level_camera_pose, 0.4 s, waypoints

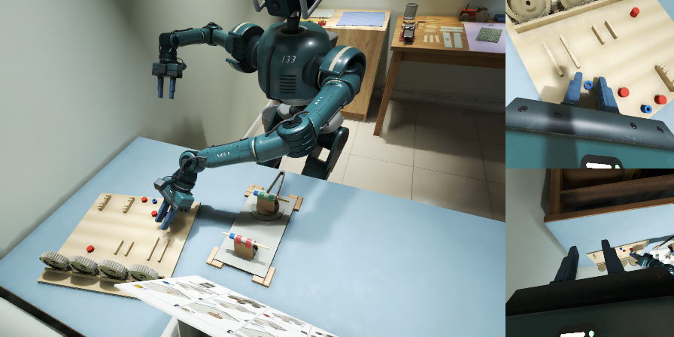R -399 549 1032, -17 80 -57, 96 1 -28, 39. L -327 673 497, -54 71 -45, -64 0 77, 26. Base. Camera 712, -6 69 72, 100 9 0
R400637508483580443596501472039 L418668374446571455436500577026 B500500500

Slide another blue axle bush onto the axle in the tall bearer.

R400637508483580442596501472039 L418672374445571455437500577025
